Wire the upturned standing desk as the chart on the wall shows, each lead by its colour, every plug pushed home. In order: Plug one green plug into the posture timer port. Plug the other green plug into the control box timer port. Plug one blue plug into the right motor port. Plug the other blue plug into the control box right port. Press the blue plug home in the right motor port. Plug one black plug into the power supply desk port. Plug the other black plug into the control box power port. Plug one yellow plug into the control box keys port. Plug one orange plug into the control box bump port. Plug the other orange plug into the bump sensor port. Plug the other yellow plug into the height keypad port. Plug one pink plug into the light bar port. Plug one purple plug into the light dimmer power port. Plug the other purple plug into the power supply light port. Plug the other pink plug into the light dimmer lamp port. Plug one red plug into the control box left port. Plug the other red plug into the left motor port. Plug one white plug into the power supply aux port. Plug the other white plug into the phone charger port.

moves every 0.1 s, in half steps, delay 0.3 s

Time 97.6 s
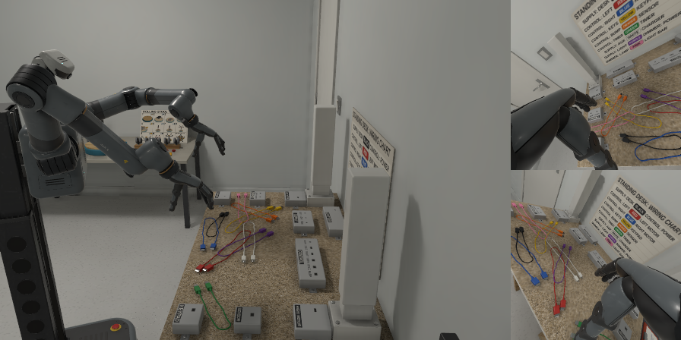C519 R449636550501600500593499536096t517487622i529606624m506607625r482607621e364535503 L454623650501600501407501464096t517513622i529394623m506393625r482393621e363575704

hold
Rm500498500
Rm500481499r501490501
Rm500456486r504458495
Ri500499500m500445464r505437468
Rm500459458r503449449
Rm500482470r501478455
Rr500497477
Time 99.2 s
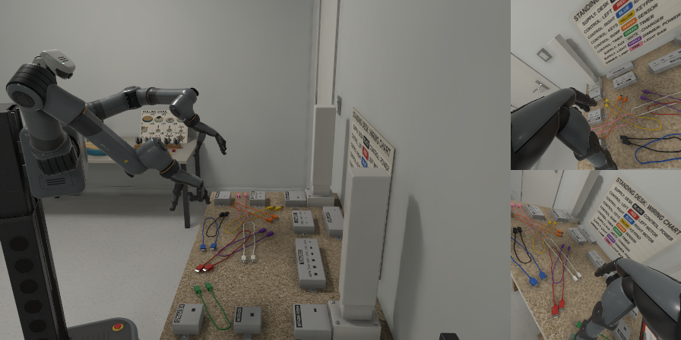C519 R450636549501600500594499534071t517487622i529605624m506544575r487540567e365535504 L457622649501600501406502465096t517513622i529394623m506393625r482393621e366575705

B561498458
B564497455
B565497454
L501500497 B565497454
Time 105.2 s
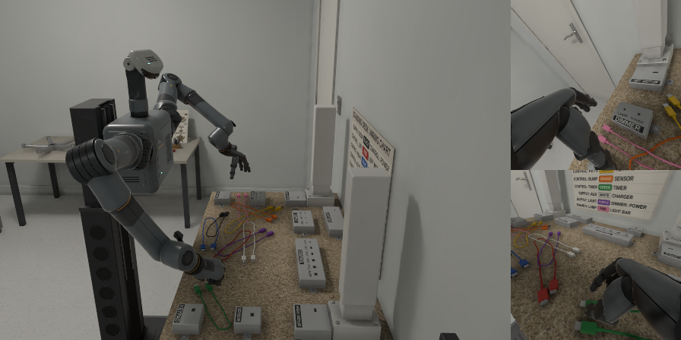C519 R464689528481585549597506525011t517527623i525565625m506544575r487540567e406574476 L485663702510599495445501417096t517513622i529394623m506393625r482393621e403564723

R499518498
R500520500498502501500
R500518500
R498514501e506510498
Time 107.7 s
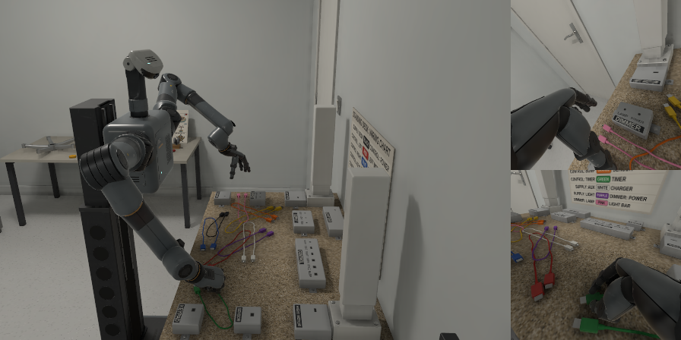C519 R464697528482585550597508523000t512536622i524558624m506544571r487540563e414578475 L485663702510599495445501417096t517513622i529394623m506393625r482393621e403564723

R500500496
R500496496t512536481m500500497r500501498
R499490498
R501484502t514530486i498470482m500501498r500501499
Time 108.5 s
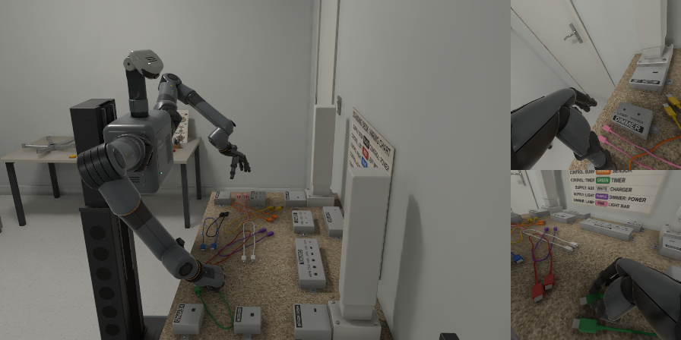C519 R464695528482585550597508523000t511536622i524558624m506544564r487541557e411577475 L485663702510599495445501417096t517513622i529394623m506393625r482393621e403564723

R500488500
R502490499
Rt503520493i498482492m500500501r500500501
hold
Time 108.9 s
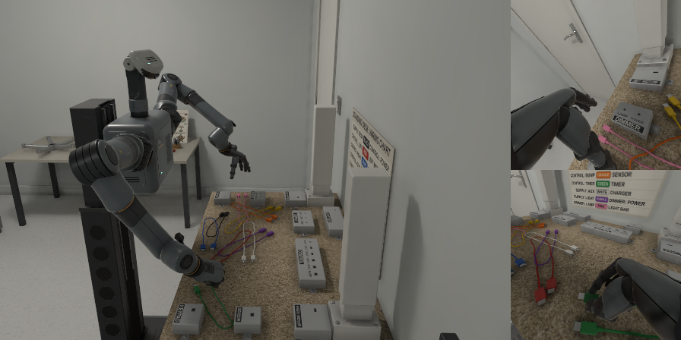C519 R464691528482585549597508523003t519532624i525558624m506545562r486543556e407575476 L485663702510599495445501417096t517513622i529394623m506393625r482393621e403564723

hold
R500498500
R500490500
R502480499
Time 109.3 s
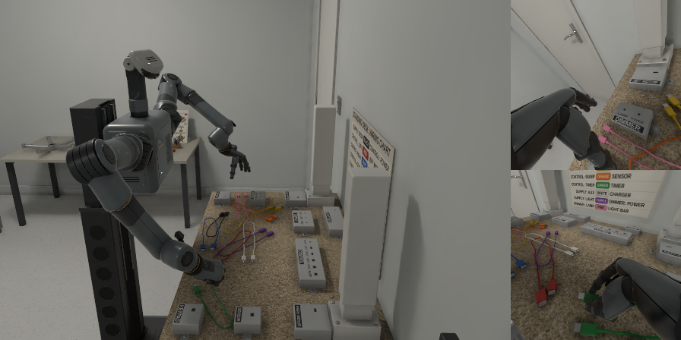C519 R464690528482585550597508523003t519532624i525558624m506545563r486543556e406574476 L485663702510599495445501417096t517513622i529394623m506393625r482393621e403564723

R506470500
R513464501
R527456503500498500500t504522492i498481491
R542452503497496499500t504526490i498477489
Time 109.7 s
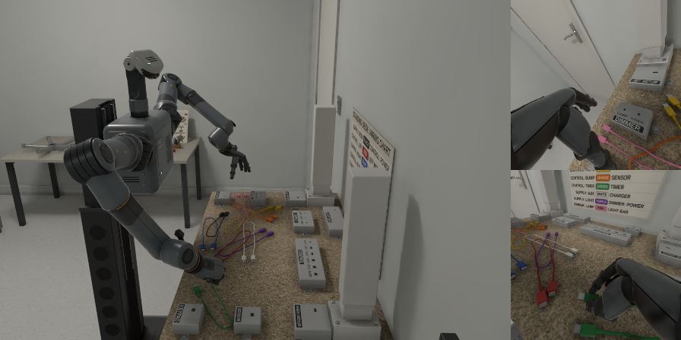C519 R465688528482585550597508523003t518532624i525558624m506545563r486543556e404574476 L485663702510599495445501417096t517513622i529394623m506393625r482393621e403564723

R553454505492492495500t505529487i498473486
R562456506486488492500t506533485i498470483
R567460508481482490500t507532486i498471484
R567466508479480489500t507524491i498477489m500500499r500500499
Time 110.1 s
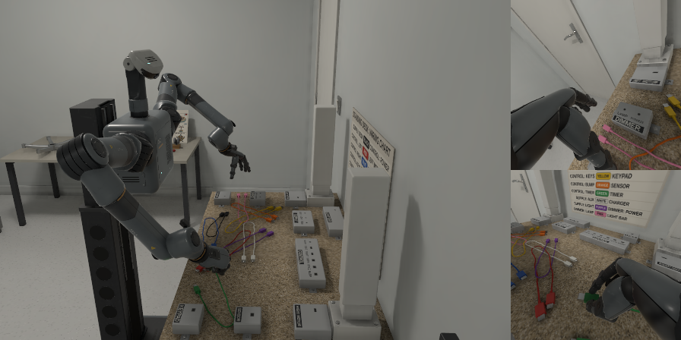C519 R469680528482585549597507524002t518533623i525558624m506545563r486543556e401571477 L485663702510599495445501417096t517513622i529394623m506393625r482393621e403564723

R565472507480480486500t507518494i498483492
R564476505479482485500
R562480506478482483500
R558484506478480483500m500500501r500500501
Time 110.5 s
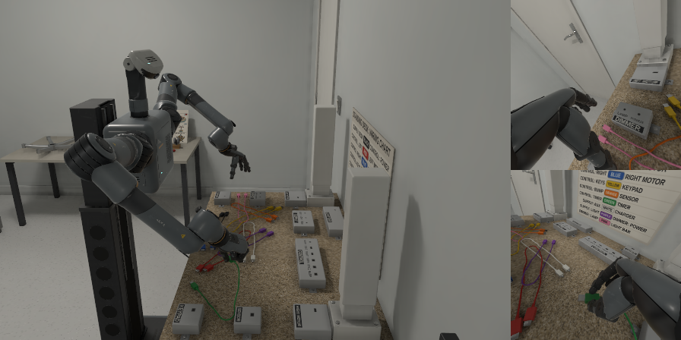C519 R484671529483593534594505535001t516534623i524558624m506545563r486543556e406572476 L485663702510599495445501417096t517513622i529394623m506393625r482393621e403564723

R556486506481480484500
R556488506480480482500
R554490507480480482500
R553490505482480481500
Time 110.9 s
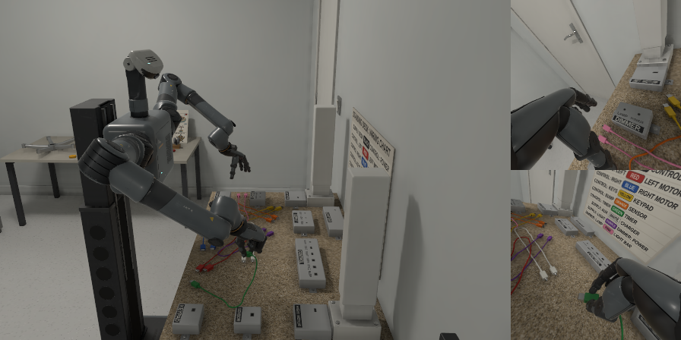C519 R497667529491598517588500547002t518533623i525558624m506545562r486543556e414575476 L485663702510599495445501417096t517513622i529394623m506393625r482393621e403564723

R553492505483480479500
R553494503483480479500t504521492i498480491
R553494503483480479500t505525490i498477489
R552496501485480478500t505524491
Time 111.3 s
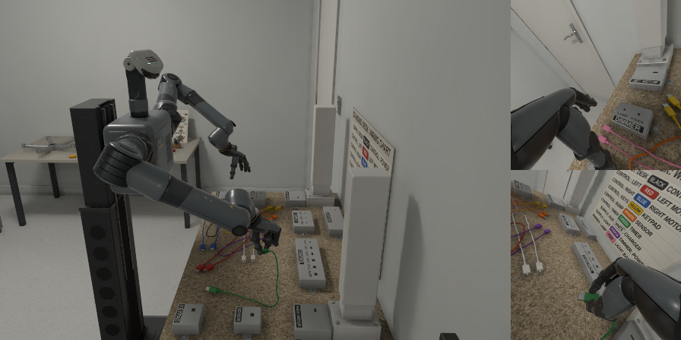C519 R510665530502600502580497560002t518533624i525558624m506545563r486543556e422577477 L485663702510599495445501417096t517513622i529394623m506393625r482393621e403564723

R550496502485480478500t506525490
R550496502485480478500t505521492i498481491
R550498502487480477500t506525490i498477489
R550500502489480476500t505521492i498480491
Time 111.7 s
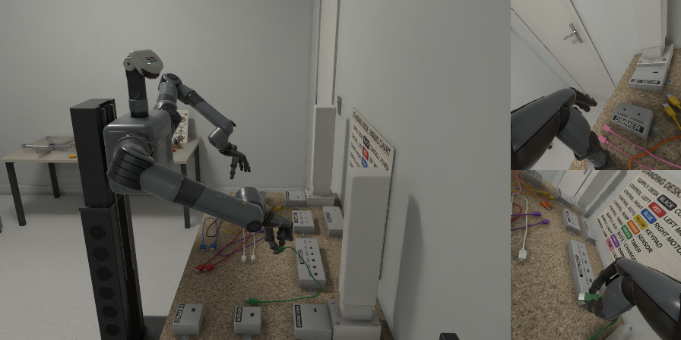C519 R520664530516598492570494571002t517533623i525558624m506545563r486543556e429580478 L485663702510599495445501417096t517513622i529394623m506393625r482393621e403564723

R548502503491480476500t506525490i498477489
R551504504490480474500t506528488i498473486
R550504502490480474500t507532485i498470483
R550504502493480475500t507536482i497467480
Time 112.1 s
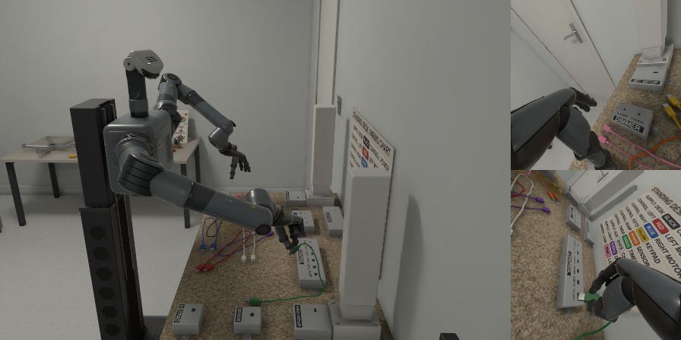C519 R532664530534593486558491581002t517533623i525558624m506545563r486543556e434585479 L485663702510599495445501417096t517513622i529394623m506393625r482393621e403564723

R552506501493480475500t508538480i497464477
R554508501492480473500t509538480
R554508501494480472500t511537480
R555510498496480474500
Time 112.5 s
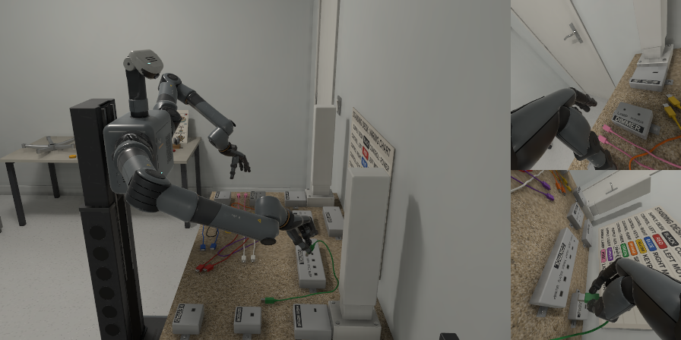C519 R543664530552584486543488590001t517534623i525558624m506545563r486543556e437596480 L485663702510599495445501417096t517513622i529394623m506393625r482393621e403564723

R558514499496480474500
R559518499496480472500t512534483i497466479
R564524499496480474500t512535482i497465478
R568530498499482475500i497466479
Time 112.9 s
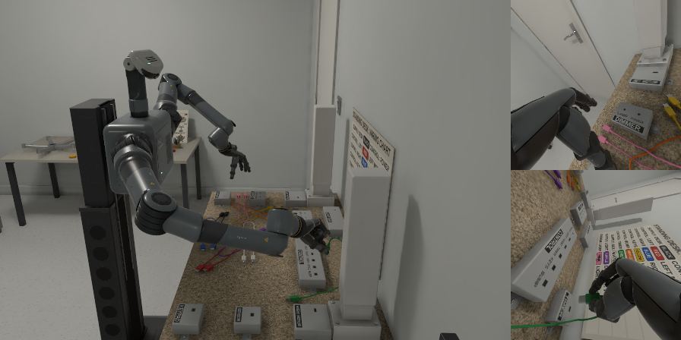C519 R556666530568573492526486596000t514535622i524558624m506545563r486543556e439614484 L485663702510599495445501417096t517513622i529394623m506393625r482393621e403564723

R565534501499486481500t512531485i498469482
R558536501499492487500t511525490i498475487m500500499r500500499
R545534500t512529487i498471484
R528536500497500499500t511533484i498468481
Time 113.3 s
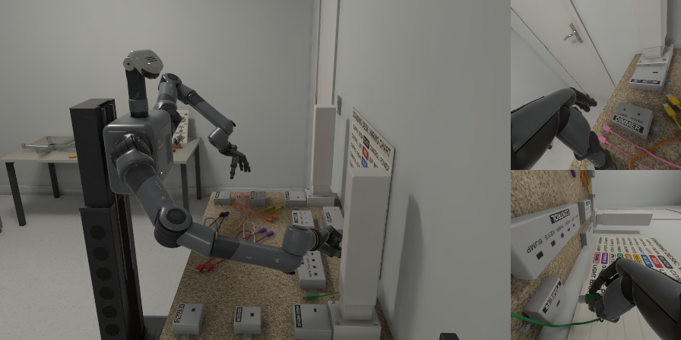C519 R572671529582556504506484599000t514535622i524558624m506545563r486543556e448629498 L485663702510599495445501417096t517513622i529394623m506393625r482393621e403564723

R515530499t509533484i498469482
R506522500t507526489i498475487
R502512499t507519493i499481492
Rt507518493i499482492
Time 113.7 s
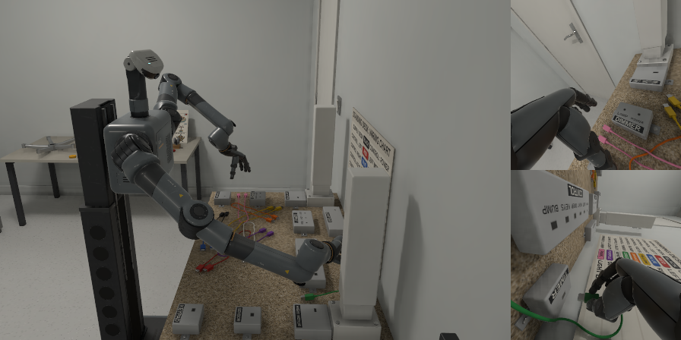C519 R582678530585552507501484599001t518534623i525558624m506545562r486543556e460631514 L485663702510599495445501417096t517513622i529394623m506393625r482393621e403564723

hold
Rt504519494m500500501
hold
hold
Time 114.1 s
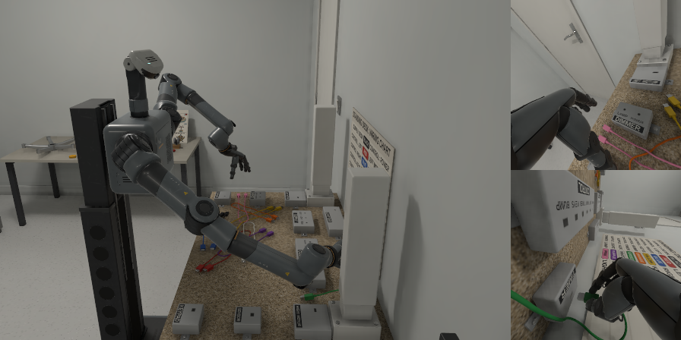C519 R583681530585552507501485599002t519533623i525559624m506545562r486543556e462631518 L485663702510599495445501417096t517513622i529394623m506393625r482393621e403564723

hold
hold
hold
hold
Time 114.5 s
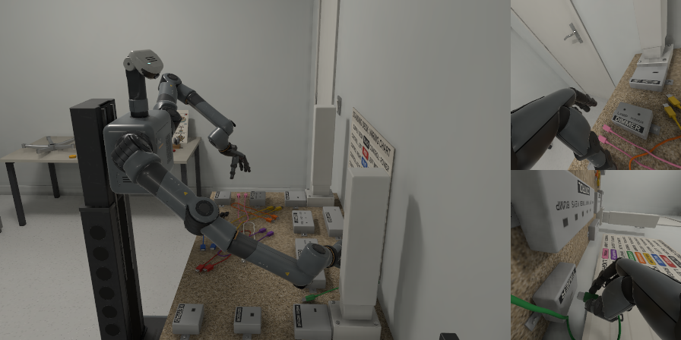C519 R583681530585552506502485599003t520533624i525558624m506545563r486543556e462631518 L485663702510599495445501417096t517513622i529394623m506393625r482393621e403564723

Rt502519493r500500501
hold
hold
hold
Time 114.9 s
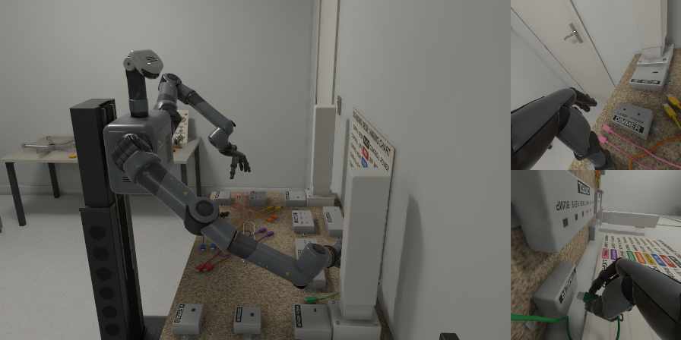C519 R583681530585552506502485599003t520533624i525558624m506545563r486543556e462631518 L485663702510599495445501417096t517513622i529394623m506393625r482393621e403564723

hold
R500504500499502498500
R500508500500504496500
R498510501500504496500
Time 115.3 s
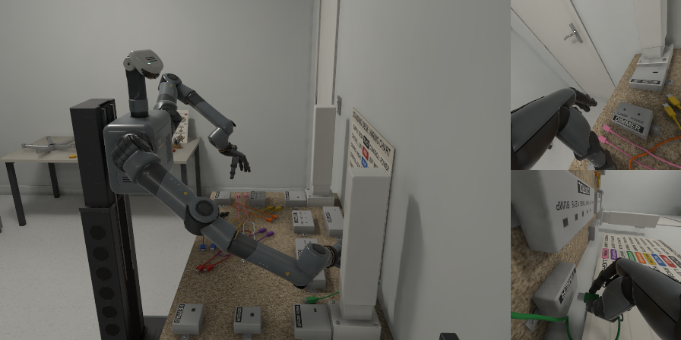C519 R583681530585552506502485599002t518533624i525558624m506545563r486543556e462631518 L485663702510599495445501417096t517513622i529394623m506393625r482393621e403564723

R499510503500506496500
R501510502500506496500
R500508500
R500504500499502498500
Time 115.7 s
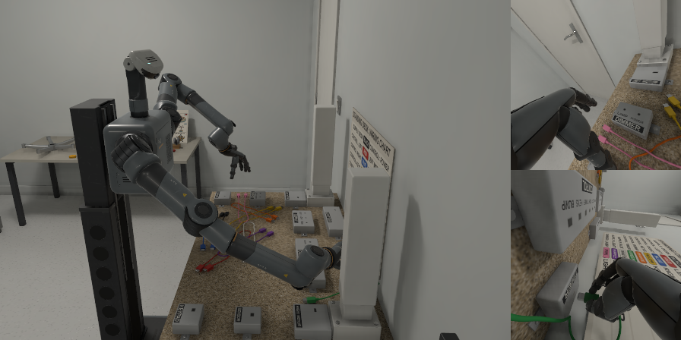C519 R583683530586550505503485599002t518533624i525558624m506545563r486543556e461632518 L485663702510599495445501417096t517513622i529394623m506393625r482393621e403564723

hold
hold
hold
hold
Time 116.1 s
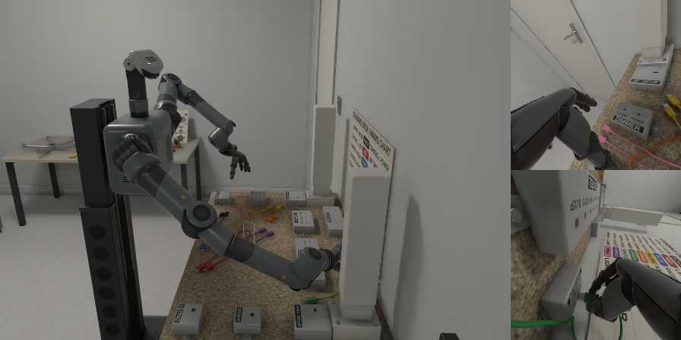C519 R583684530588548502506485599002t518533624i525558624m506545563r486543556e460634518 L485663702510599495445501417096t517513622i529394623m506393625r482393621e403564723

hold
R498500501503502501500
R499500503503502503500
R499502503
R500502500
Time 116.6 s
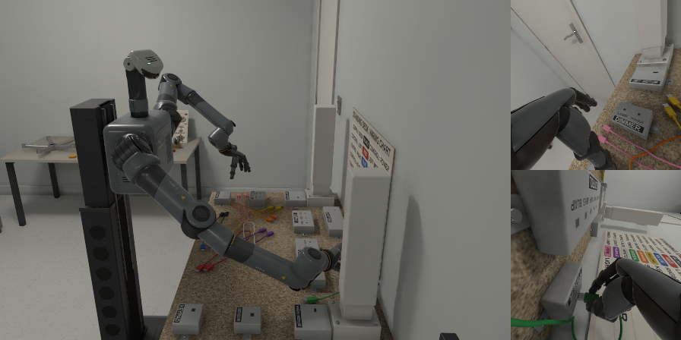C519 R583684530588548502506485599002t518533624i525558624m506545563r486543556e460634518 L485663702510599495445501417096t517513622i529394623m506393625r482393621e403564723

R500504500
R500504500
R501506502t502519493
R501508502
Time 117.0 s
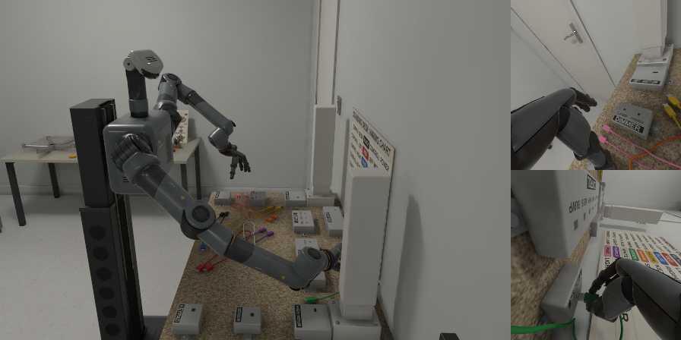C519 R582685530587549502507484598002t518533624i525558624m506545563r486543556e460635518 L485663702510599495445501417096t517513622i529394623m506393625r482393621e403564723

R500510500
R500510500
R499512498t506522492i498478490 L502500499
R501512497t507525490i498474487
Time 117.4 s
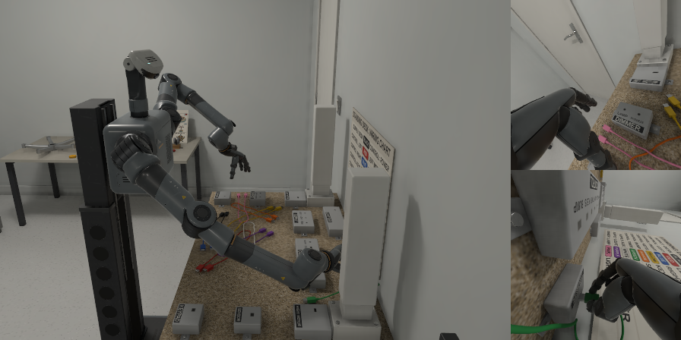C519 R583686530587549502507484598002t517533623i525558624m506545563r486543556e461634520 L485663702510599495445501417096t517513622i529394623m506393625r482393621e403564723

R501514497t508529487i498471484
R500516496t509532485i498467481
R500516496t510535483i497464478
Rt511535482i497462476
